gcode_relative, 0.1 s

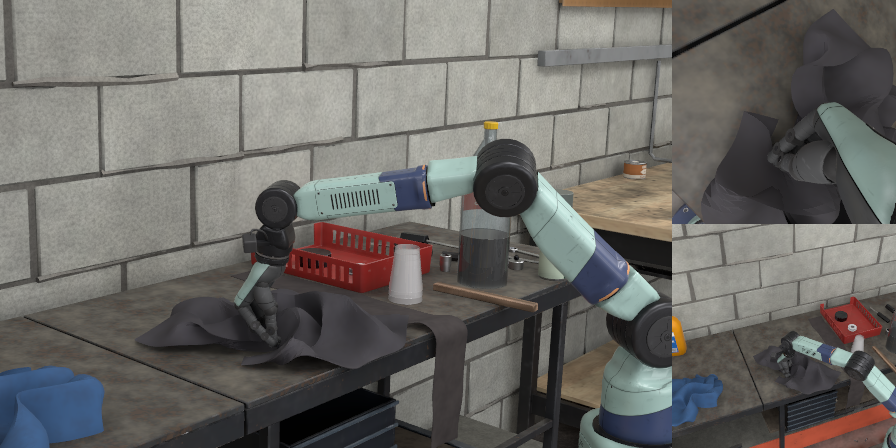R 666 -61 935, -42 21 -88, 79 -40 -47, 0, tips 15 48 124, 24 47 125, 6 46 125, -10 40 59, -21 40 54. Camera 687 1647 1524, -7 -97 -22, -100 7 2

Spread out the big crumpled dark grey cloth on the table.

G91 G1 X0.7 Y3.6 Z-1.7 A-0.9 B-3.0 C2.7 S0.0
M100 (thumb) -2.0 -23.0 8.0
M100 (index) 3.0 14.1 4.0
M100 (middle) 0.9 15.0 6.0
M100 (ring) 0.0 0.0 1.4
M100 (little) -1.2 -0.7 1.6
